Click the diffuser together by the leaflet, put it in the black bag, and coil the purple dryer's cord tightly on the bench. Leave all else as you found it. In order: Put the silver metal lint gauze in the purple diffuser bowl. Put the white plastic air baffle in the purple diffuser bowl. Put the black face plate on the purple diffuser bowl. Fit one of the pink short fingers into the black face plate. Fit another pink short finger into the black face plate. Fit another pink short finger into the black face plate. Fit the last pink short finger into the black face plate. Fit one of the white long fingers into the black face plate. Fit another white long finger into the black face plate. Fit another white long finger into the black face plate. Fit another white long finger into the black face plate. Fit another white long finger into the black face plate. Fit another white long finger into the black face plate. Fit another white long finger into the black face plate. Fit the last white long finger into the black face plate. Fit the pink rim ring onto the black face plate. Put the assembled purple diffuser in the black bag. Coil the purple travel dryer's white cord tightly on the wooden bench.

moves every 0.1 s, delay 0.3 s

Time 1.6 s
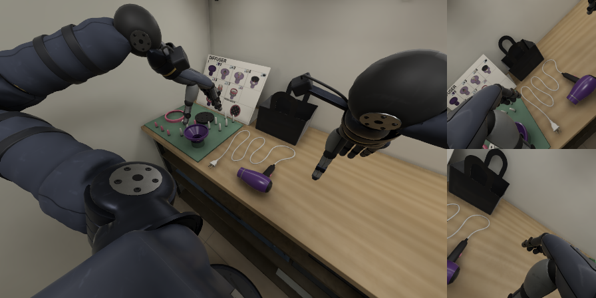C544 R559564303500600500575500566096t515488623i521606624m504606625r487607622l472604602e600520232 L483558343500600500425500434096t515512623i521394624m504394625r487393622l472396602e392531301 E549544

hold
L498500504500499500500
L494501510500497500500
L490502516500495500500
L487502522500493500500
L485503526500491500500
L483504528500491500500
L482504529501491500500
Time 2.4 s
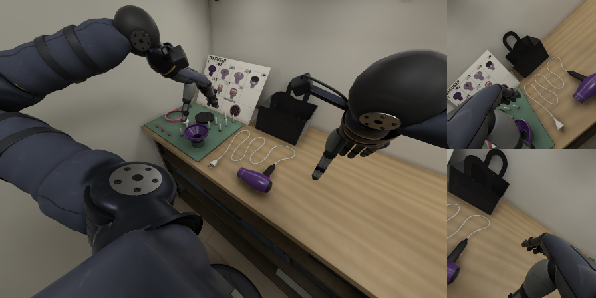C544 R559564303500600500575500566096t515488623i521606624m504606625r487607622l472604602e600520232 L480558348500600500428500430096t515512623i521394624m504394625r487393622l472396602e392531300 E549544

L482504530501490500500
L482504531500490501500
L482504532500490501500
L482505531500490500500
L483505530501490500500
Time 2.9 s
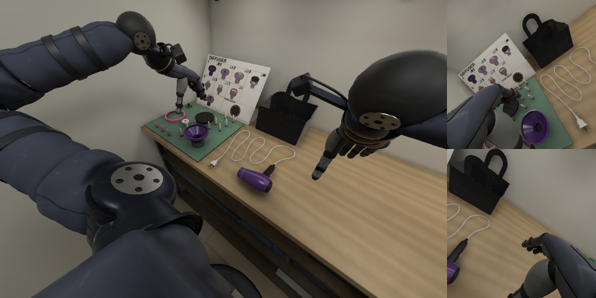C544 R559564303500600500575500566096t515488623i521606624m504606625r487607622l472604602e600520232 L471560364500600500442500419096t515512623i521394624m504394625r487393622l472396602e392530300 E549544

L482505530501491500500
L482504529501491500500
L482503529501490500500
L483502530500490500500
L484502528500491500500
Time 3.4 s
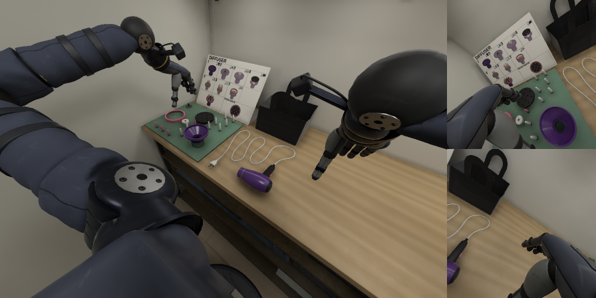C544 R559564303500600500575500566096t515488623i521606624m504606625r487607622l472604602e600520232 L462563380500600500456500410096t515512623i521394624m504394625r487393622l472396602e394529303 E549544

L486503523500492501500
L489503518501494501500
L493502513501496500500
L496500507
L499500502
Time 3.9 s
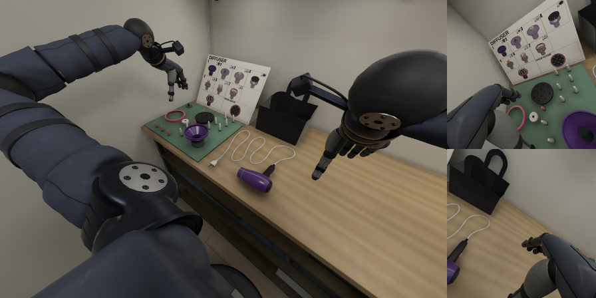C544 R559564303500600500575500566096t515488623i521606624m504606625r487607622l472604602e600520232 L452565396500600499473499404096t515512623i521394624m504394625r487393622l472396602e397529309 E549544

hold
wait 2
Lm500502500
Li498500500m500519499r500511501l500502501
Li496500500m500544485r500542494l502524507
Li495500500m502555462r502563467l506554496
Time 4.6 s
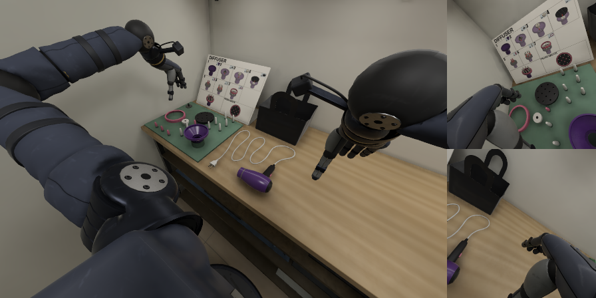C544 R559564303500600500575500566096t515488623i521606624m504606625r487607622l472604602e600520232 L451565398500600500476500403096t515512623i521394624m504394625r487393622l472396602e397529311 E549544

Lm502541456r503551448l507561468
Li498500500m502517469r502523457l505538455
Ll501511465
Lm500501494l500500486
Lm500500496r500500498l500499494
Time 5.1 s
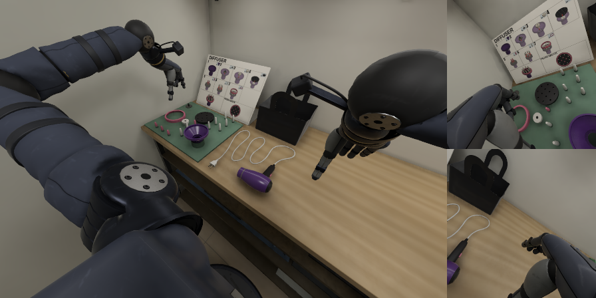C544 R559564303500600500575500566096t515488623i521606624m504606625r487607622l472604602e600520232 L451565398500600500476500403073t515512623i516395624m505452591r489457591l477451597e397529311 E549544

Lr500500498 B505500500
Lr500500498 B518500500
Lr500500498 B532500500
Lr500500498 B538500500
B533500500
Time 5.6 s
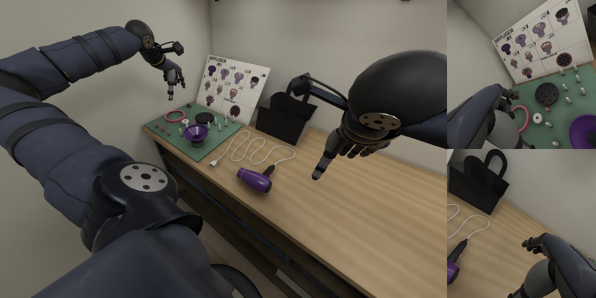C544 R559564303500600500575500566096t515488623i521606624m504606625r487607622l472604602e600520232 L451565399500600500475500403072t515512623i515395624m506456575r490461569l478461560e398529311 E549544

Lr500499499 B519500500
hold
hold
hold
hold
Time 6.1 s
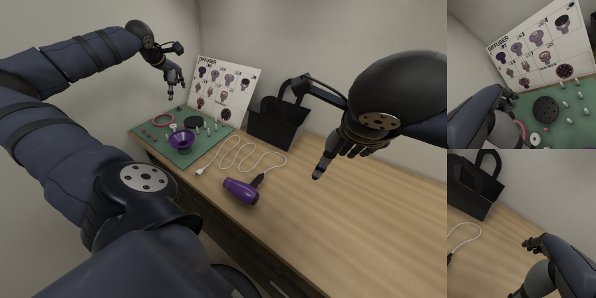C545 R559565303499600499575501566096t515488623i521606624m504606625r487607622l472604602e599520231 L450566398499600500476499403072t515512623i515394624m506456575r490460567l478461560e396529309 E549544

hold
hold
hold
hold
hold
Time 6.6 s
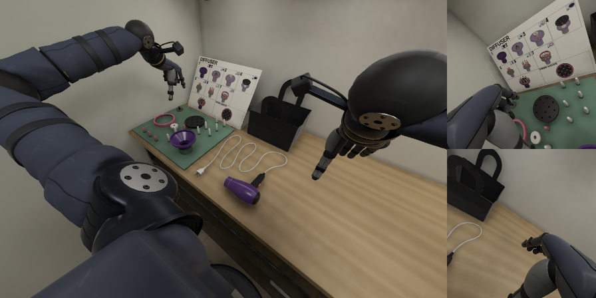C545 R559565303500600500575500566096t515488623i521606624m504606625r487607622l472604602e600520231 L451565398500600500475500403072t515512623i515394624m506456575r490460567l478461560e397529310 E549544

L499504507501501502500t500498500i500501500
L496507513501502503500t500490501i500509501
L493511520502502505500t500487501i500512501
L491514526503503506500t500485501i500516501
L492516530503504507500t500487500i500514500
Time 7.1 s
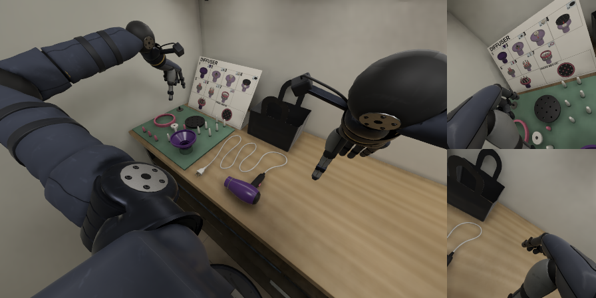C544 R559564303500600500575500566096t515488623i521606624m504606625r487607622l472604602e600520232 L450566400498600501474501403070t515511623i515396624m506456575r490460567l478461560e398529311 E549544

L492517533503504508500t500487500i500513500
L491517534503504508500t500486500i500513500
L490517533504504508500t500487500i500513500
L489518532504504508500t500490500i500512500
L488519531504504508500t500492500i500504500
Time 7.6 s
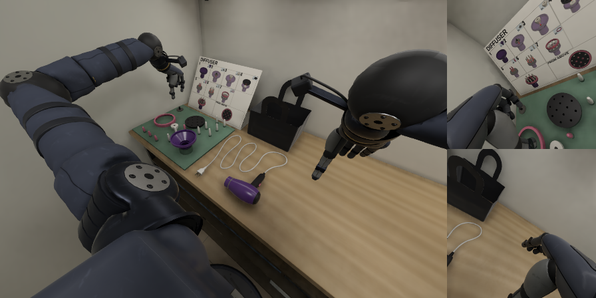C544 R559564303500600500575500566096t515488623i521606624m504606625r487607622l472604602e600520232 L445574416486599506468501405037t515489624i516419625m506456575r490460567l478461560e402535321 E549544

L489521530504504508500t500498500i500504500
L491522530504504508500t500497500i499502500
L491524529504503508500t500498499i500503499m500500499r500500499l501500499
L491525528504504508500t501487497i501512497m500500497r500500497l501500498
L491524527504504508500t500497500i500503500m500501500r500500499l501500500
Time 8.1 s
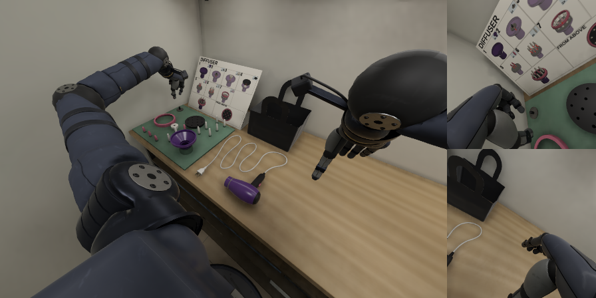C544 R559564303500600500575500566096t515488623i521606624m504606625r487607622l472604602e600520232 L438585433473595513461501408018t515476624i516431625m506456575r490460567l478461560e410545331 E549544

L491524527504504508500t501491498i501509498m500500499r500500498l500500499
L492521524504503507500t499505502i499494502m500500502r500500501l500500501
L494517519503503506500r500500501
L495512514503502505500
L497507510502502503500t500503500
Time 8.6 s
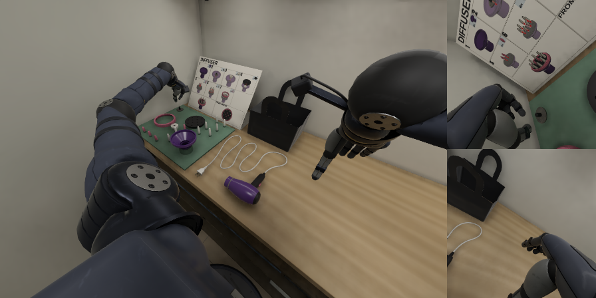C544 R559564303500600500575500566096t515488623i521606624m504606625r487607622l472604602e600520232 L433599449461590520454500411004t516467623i516440624m506457573r490460565l479461559e421559340 E549544

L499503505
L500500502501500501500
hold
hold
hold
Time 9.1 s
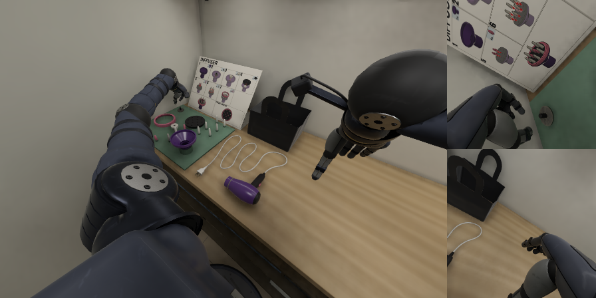C544 R559564303500600500575500566096t515488623i521606624m504606625r487607622l472604602e600520232 L431604454456587524451500413014t515474624i515433626m506456575r490460566l479461560e429564344 E549544

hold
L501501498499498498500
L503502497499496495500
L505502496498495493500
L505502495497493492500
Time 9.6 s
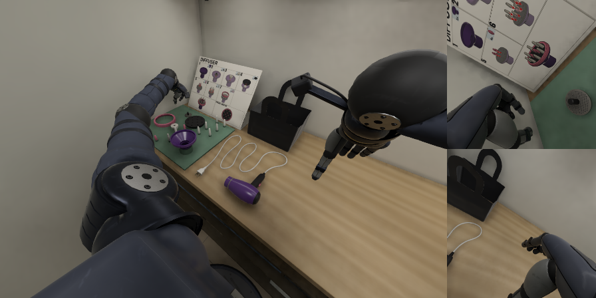C544 R559564303500600500575500566096t515488623i521606624m504606625r487607622l472604602e600520232 L431604454456586524452500412014t515474624i515433626m506456575r490460566l479461560e429564344 E549544

L506502495497492490500
L507502495497491489500
L507502494497491489500
L507502494497491489500
L506502494497491489500
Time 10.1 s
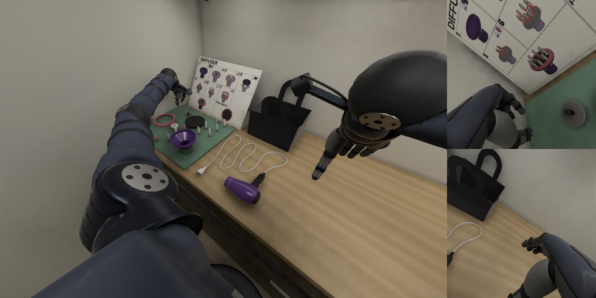C544 R559564303500600500575500566096t515488623i521606624m504606625r487607622l472604602e600520232 L434605452467593516463503407014t515474624i515433626m506456575r490460566l479461560e429564344 E549544

L507502494496491489500
L506502494496491489500
L505504494497491490500
L504505495497491490500
L503506496497492491500
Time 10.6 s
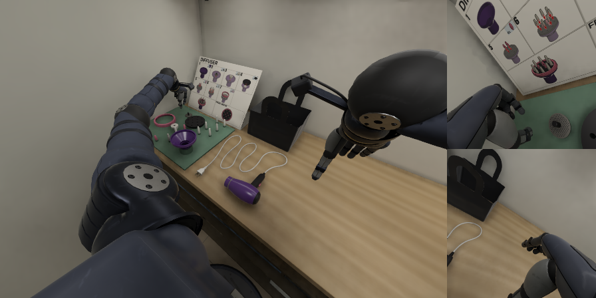C544 R559564303500600500575500566096t515488623i521606624m504606625r487607622l472604602e600520232 L438607448486599505480502402014t515474624i515433626m506456575r490460566l479461560e429565344 E549544

L503509497498495494500
L503512498
L502513499
L501512499
L500509500
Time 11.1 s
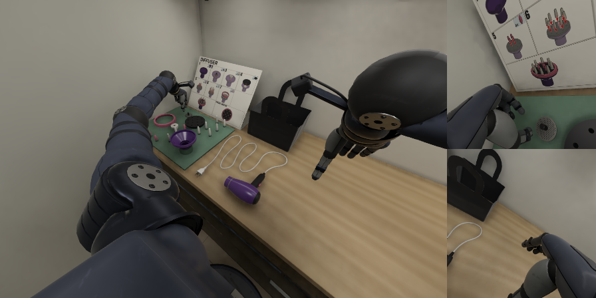C544 R559564303500600500575500566096t515488623i521606624m504606625r487607622l472604602e600520232 L441610446500600500493500400014t515474624i515433626m506456575r490460566l479461560e428565343 E549544

L500506500
L500503499
hold
hold
hold
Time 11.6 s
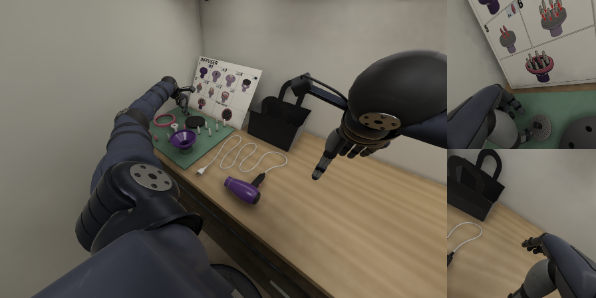C544 R559564303500600500575500566096t515488623i521606624m504606625r487607622l472604602e600520232 L441616446500600500493500400014t515474624i515433626m506456575r490460566l479461560e428567343 E549544

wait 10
L500499498
L500499496
L500498494
L501497492
L502497491
L503498492
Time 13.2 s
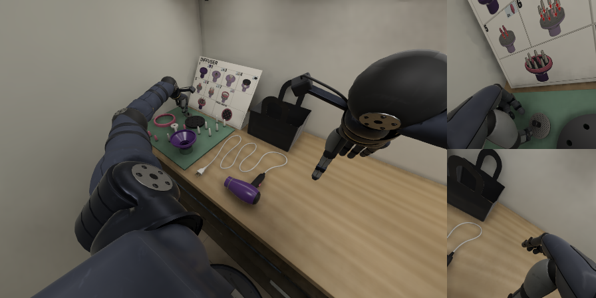C544 R559564303500600500575500566096t515488623i521606624m504606625r487607622l472604602e600520232 L441616445500600500493500400014t515474624i515433626m506456575r490460566l479461560e426567342 E549544

L505499494
L507500496
L507500497
L506500498
L505500499
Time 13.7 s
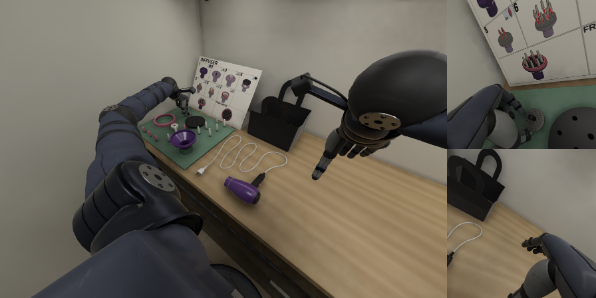C544 R559564303500600500575500566096t515488623i521606624m504606625r487607622l472604602e600520232 L443615441500600500493500400014t515474624i515433626m506456575r490460566l479461560e421563340 E549544

L504500500
L502500500
hold
hold
L500500500t500495500i500506500
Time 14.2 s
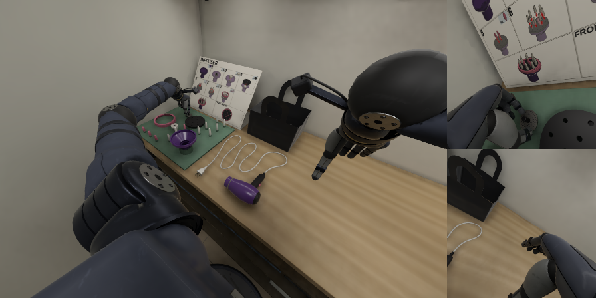C544 R559564303500600500575500566096t515488623i521606624m504606625r487607622l472604602e600520232 L446615440500600500493500400014t515474624i515433626m506456575r490460566l479461560e421563340 E549544

hold
Lt500495500i500507500
Lt500496500i501507500
Lt500496500i501507500
Lt500496500i501507499
Lt500496500i501506499
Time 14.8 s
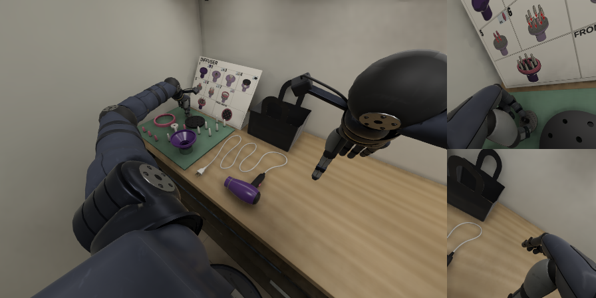C544 R559564303500600500575500566096t515488623i521606624m504606625r487607622l472604602e600520232 L446615440500600500493500400006t515469624i515440626m506456575r490460566l479461560e421563340 E549544

Lt500495499i501507498m500500499
Lt501486495i502515494m500500497r500500498l500500498
Lt502477490i504524488r500500497
Lt503475489i505525487m500500497l501500497
L500494499t503475489i505525488m500500497r500500497
L501486498m500500497r500500497l501499497
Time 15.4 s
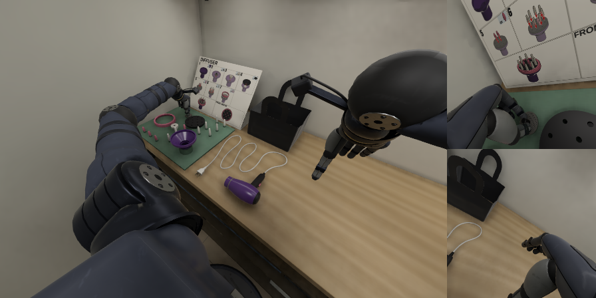C544 R559564303500600500575500566096t515488623i521606624m504606625r487607622l472604602e600520232 L446615440500600500493500400000t515466625i516446626m506456573r490460566l479461559e421563340 E549544

L501477497m500500497
L501471496t504476490m500500497r500500497l500500498
L501470492m500500497l500500498
L501472488m500500497r500499497l500500498
L502478480500501500500
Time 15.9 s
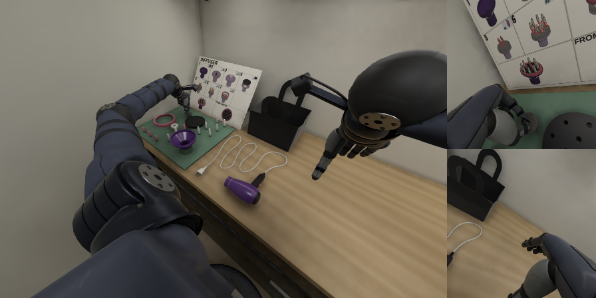C544 R559564303500600500575500566096t515488623i521606624m504606625r487607622l472604602e600520232 L446610440500600500493500400000t514464623i516446626m506456569r490460561l479460555e420561339 E549544

L504484473m500500497r500499498l500499498e480459482
L505490468500500500500
L505494465
L505496464m500499499r500499499l500499499
L505495465
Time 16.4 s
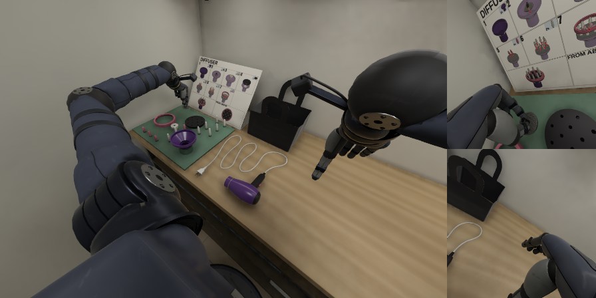C544 R559564303500600500575500566096t515488623i521606624m504606625r487607622l472604602e600520232 L447597431500600500493500400000t515464624i516446626m506456565r490459557l479460552e412546333 E549544

L504494465
L503493465r499498500
L504493466
L504493466
L505494466
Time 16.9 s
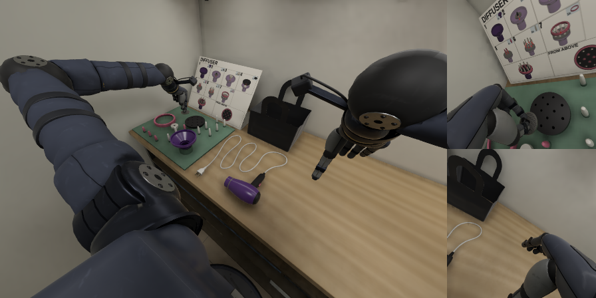C544 R559564303500600500575500566096t515488623i521606624m504606625r487607622l472604602e600520232 L450594414500600501493501400000t515464624i516446626m506455563r490458556l478458551e406527321 E549544

L505494465
L505494466
L505494466
L505495466
L504497467
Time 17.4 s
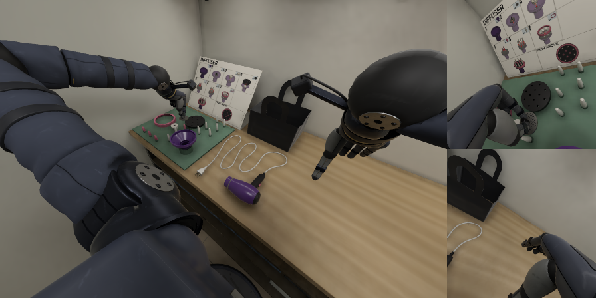C544 R559564303500600500575500566096t515488623i521606624m504606625r487607622l472604602e600520232 L452590393500600501493501400000t515464624i516446626m506455563r490457556l478458551e402516309 E549544

L504505469
L504513472
L503517478t505476491
L502518485
L501516492
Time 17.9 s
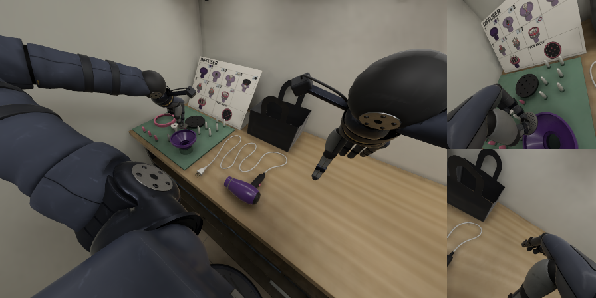C544 R559564303500600500575500566096t515488623i521606624m504606625r487607622l472604602e600520232 L455589376500600501493501400000t515464624i516446626m506455563r490457556l478458551e400511298 E549544

L501512497
L500507500
hold
hold
hold
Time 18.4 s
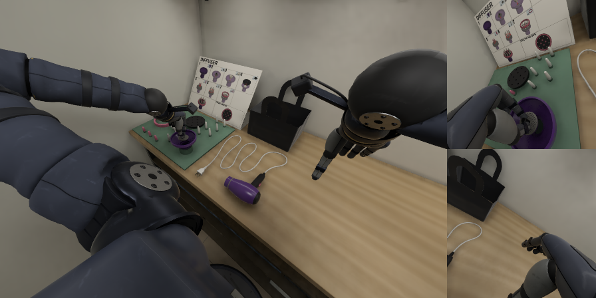C544 R559564303500600500575500566096t515488623i521606624m504606625r487607622l472604602e600520232 L456598368500600500493501400000t515464624i516446626m506455563r490457556l478458551e399513297 E549544

L499501500
L499503500
L499505500
L500507500
L500508500
L500508500
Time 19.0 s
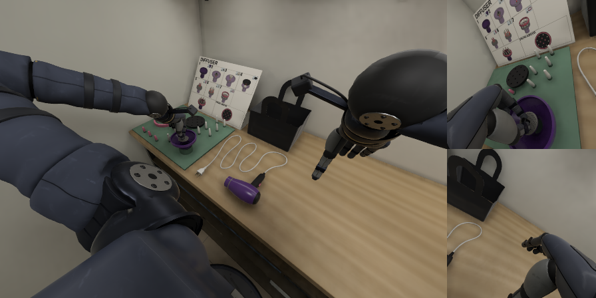C544 R559564303500600500575500566096t515488623i521606624m504606625r487607622l472604602e600520232 L456599368500600500493500400000t515464624i516446626m506455563r490457556l478458551e399513298 E549544

L499507500
L500505500
L500503500
L500503499
hold
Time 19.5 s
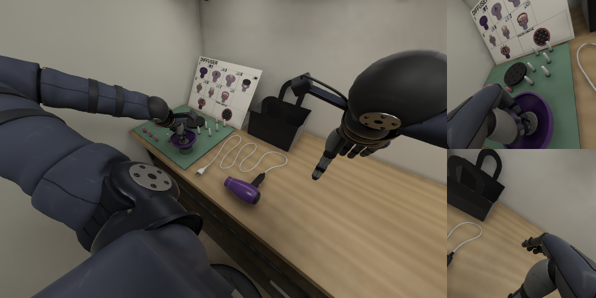C544 R559564303500600500575500566096t515488623i521606624m504606625r487607622l472604602e600520232 L455603368500600500493500400000t515464624i516446626m506455563r490457556l478458551e398515300 E549544

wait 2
L500500500
L500502500
L500503500
L500503500
L500503500
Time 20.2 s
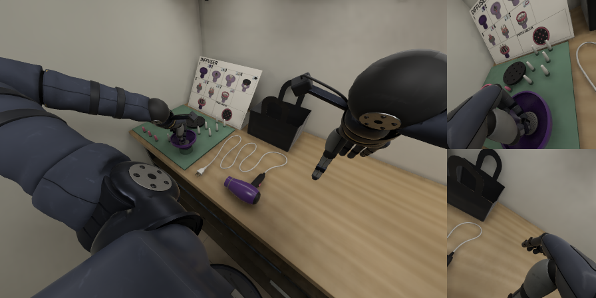C544 R559564303500600500575500566096t515488623i521606624m504606625r487607622l472604602e600520232 L455605368500600500493500400000t515464624i516446626m506455563r490457556l478458551e398516300 E549544

L500503500
L499504500
L499504500
L500503500
L500503500
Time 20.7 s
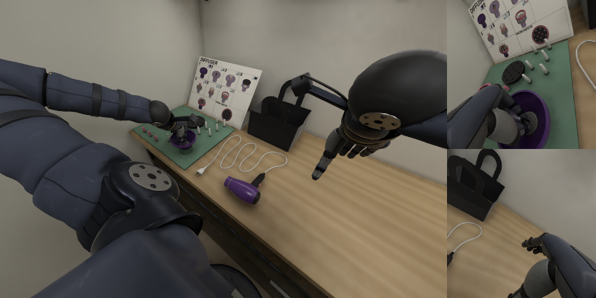C544 R559564303500600500575500566096t515488623i521606624m504606625r487607622l472604602e600520232 L455606368500600500493500400000t515464624i516446626m506455563r490457556l478458551e398517301 E549544

L500504500
hold
L499505500
L499506500
hold
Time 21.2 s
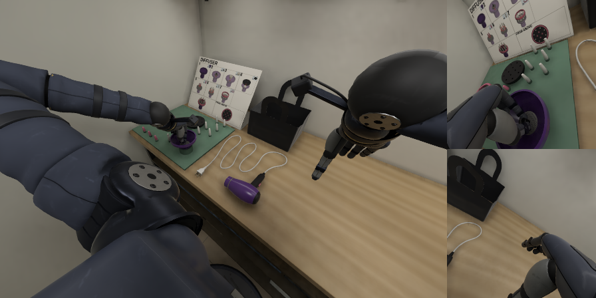C544 R559564303500600500575500566096t515488623i521606624m504606625r487607622l472604602e600520232 L455607369500600501493501400000t516465624i516447626m506455563r490457556l478458551e398518302 E549544

L500507500
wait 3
L500501501500500500500
hold
hold
Lt505475489i505523489
hold
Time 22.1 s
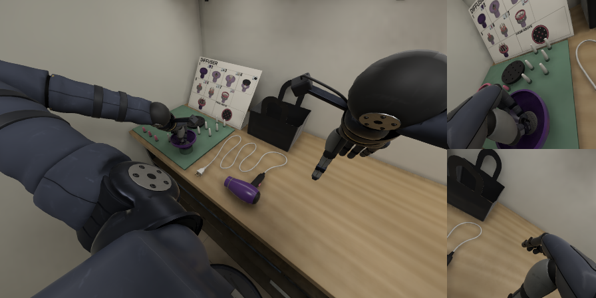C544 R559564303500600500575500566096t515488623i521606624m504606625r487607622l472604602e600520232 L455607369500600501493501400000t516465624i516447626m506455563r490457556l478458551e397518302 E549544

L500501501
L500500501
L500499500
L500498500
L500498500
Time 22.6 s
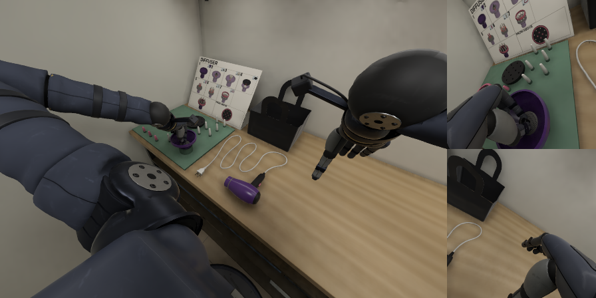C544 R559564303500600500575500566096t515488623i521606624m504606625r487607622l472604602e600520232 L455607369500600501493501400000t516465624i516447625m506455563r490457556l478458551e398518302 E549544

hold
hold
hold
Lt502475489i505524488
hold
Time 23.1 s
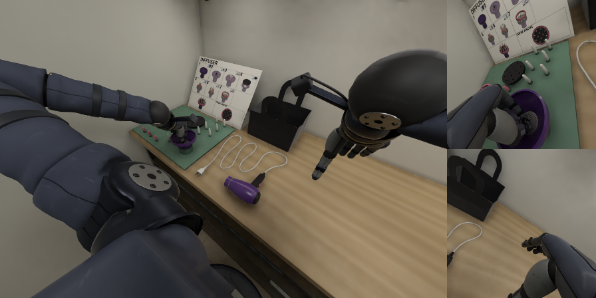C544 R559564303500600500575500566096t515488623i521606624m504606625r487607622l472604602e600520232 L455606369500600501493501400000t517465624i516447626m506455563r490457556l478458551e398518301 E549544

hold
hold
L500500499
L500501498
hold
Lt501476490i505525488
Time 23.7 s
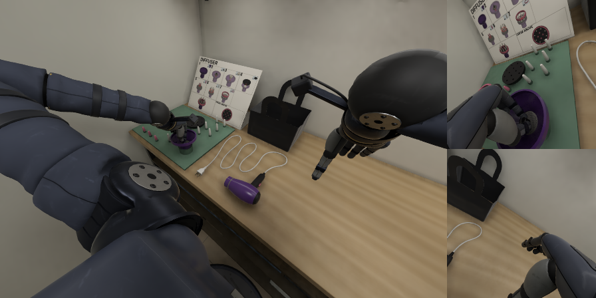C544 R559564303500600500575500566096t515488623i521606624m504606625r487607622l472604602e600520232 L455606369500600501493501400000t517464624i516446626m506455563r490457556l478458551e398518301 E549544

hold
hold
hold
Lt501487496i503513495
Lt501500500i500501500
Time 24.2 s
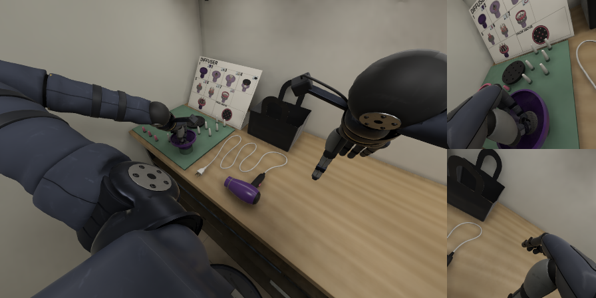C544 R559564303500600500575500566096t515488623i521606624m504606625r487607622l472604602e600520232 L455607368500600501493501400000t517464624i516446626m506455563r490457556l478458551e398518301 E549544

Lt500501500i499499500
Lt500502500i499497500
L500500500t500503499i499497499
Lt500506500i499491499m500500502r500501502l500501501
Lt499506500m500503504r500502506l501503503
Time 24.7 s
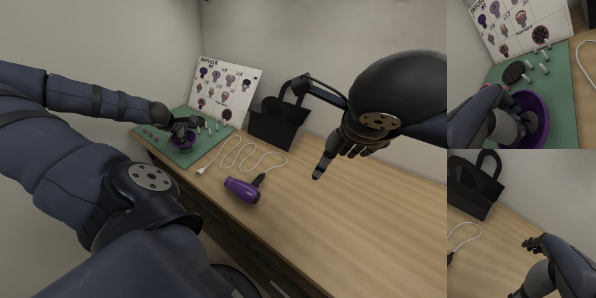C544 R559564303500600500575500566096t515488623i521606624m504606625r487607622l472604602e600520232 L455607368500600501493501400002t516467624i516445626m506455563r490457556l478458551e398518301 E549544

Lt499502500m500500505r500501504l500501504
Lt499499500m500502506r501503504l501501503
Lm500500507r500501504l501500505
Li500501500r500502503
Lm500499504r500500502l500500504
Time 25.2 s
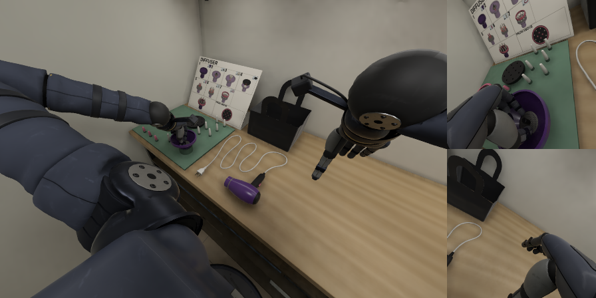C544 R559564303500600500575500566096t515488623i521606624m504606625r487607622l472604602e600520232 L455607368500600501493501400012t516472624i515435625m506456567r490458561l478460554e398518301 E549544

L500498500r500500502
L501495500
L500491500
L500486500
L500480500
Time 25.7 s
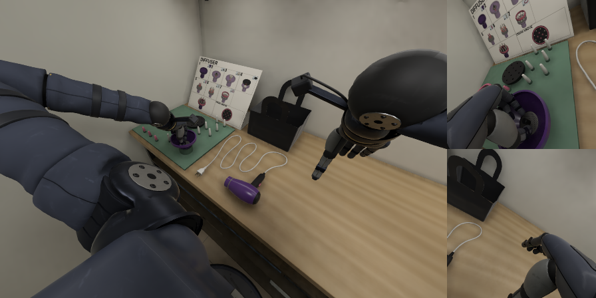C544 R559564303500600500575500566096t515488623i521606624m504606625r487607622l472604602e600520232 L456606368500600501493501400010t515471624i515436625m507457574r490460565l479461559e398518301 E549544

L500477500
L500481500
L500491500
L500498500
hold
